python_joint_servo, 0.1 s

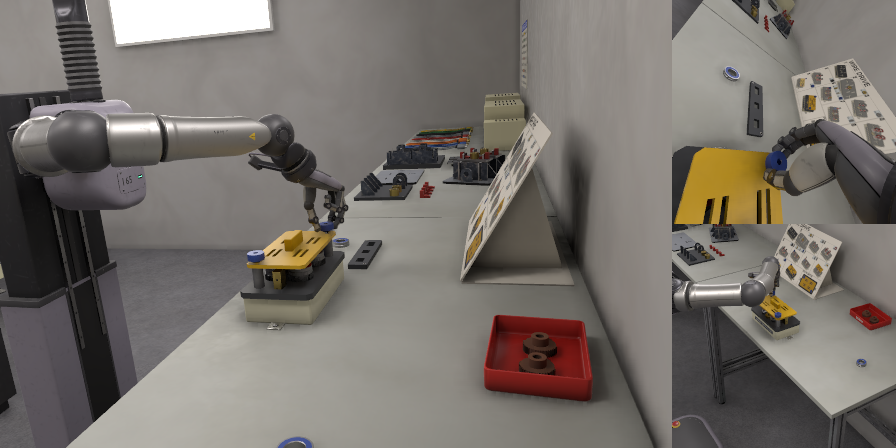R joints 97 42 80 95 -87 -48 3, 549 -34 117, 0 0 -100, 64 77 0, 20, tips 12 21 104, 21 53 105, 5 55 105, -8 36 47. Torso joints 775. Base. Camera 856 -994 380, -28 93 -25, 96 27 -8
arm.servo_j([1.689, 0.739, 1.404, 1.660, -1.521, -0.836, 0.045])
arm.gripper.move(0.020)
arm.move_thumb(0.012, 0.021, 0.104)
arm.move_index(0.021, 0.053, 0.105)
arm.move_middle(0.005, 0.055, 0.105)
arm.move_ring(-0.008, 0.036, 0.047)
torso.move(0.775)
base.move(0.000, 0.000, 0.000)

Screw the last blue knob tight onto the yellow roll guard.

arm.servo_j([1.746, 0.709, 1.339, 1.801, -1.954, -0.968, 0.884])
arm.gripper.move(0.005)
arm.move_thumb(0.014, 0.038, 0.099)
arm.move_index(0.019, 0.046, 0.103)
arm.move_middle(0.005, 0.048, 0.102)
